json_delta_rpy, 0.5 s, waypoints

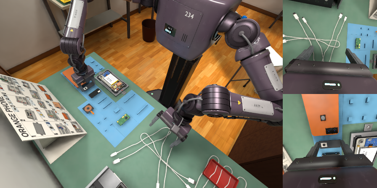R 496 -289 20, 0 0 -100, -100 -1 0, 71. L 451 223 126, 39 -15 -91, -3 -99 15, 110. Base. Camera 676 269 719, -43 -35 -83, -69 72 6

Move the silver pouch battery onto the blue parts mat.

{"right": {"position": {"x": 0.2, "y": 0.4, "z": -0.8}, "rotation": {"roll": 0.0, "pitch": 0.0, "yaw": -0.4}, "grip": 0.78}, "left": {"position": {"x": -0.2, "y": 0.0, "z": 0.1}}, "base": {"forward": 0.0, "left": -0.1, "turn_left": 0.0}}
